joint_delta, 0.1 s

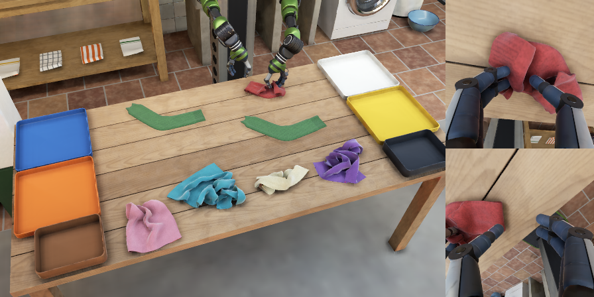R joints 7 -23 113 34 -63 124, 373 -197 83, 4 3 -100, -75 -65 -5, 50, tips 0 -34 145, 12 33 147, -12 33 147. L joints -26 11 72 41 -68 104, 479 -50 38, 0 -4 -100, -2 -100 4, 29, tips 0 24 146, 12 -23 147, -12 -23 147. Torso joints 757. Base. Camera 1883 -969 1393, -61 27 -74, 41 91 0

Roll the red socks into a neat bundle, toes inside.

R500500500500500500501i500501500m500500500 L539475564558458479501t500500500i500500500m500500500 B500500500
